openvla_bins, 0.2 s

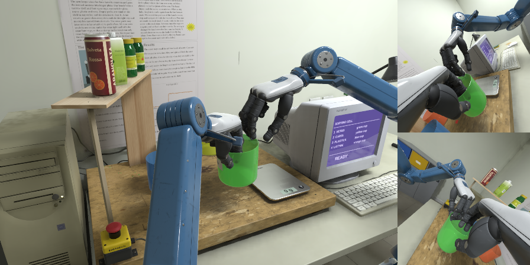R 183 3 836, -27 93 27, -92 -17 -35, 33, tips 21 40 177, 34 94 178, 9 94 178, -14 57 94, -30 55 85. L 91 76 787, 20 74 64, -45 65 -62, 0, tips 22 -55 176, 33 -76 177, 8 -74 178, -14 -61 80, -31 -59 72. Camera 542, -1 -94 -35

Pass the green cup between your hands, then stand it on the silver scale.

126 144 134 131 128 127 47 128 130 128 128 126 128 128 126 128 128 128 128 128 128 128 128 128 128 128 128 128 0 128 128 128 128 128 128 128 128 128 128 128 128 128 128 128
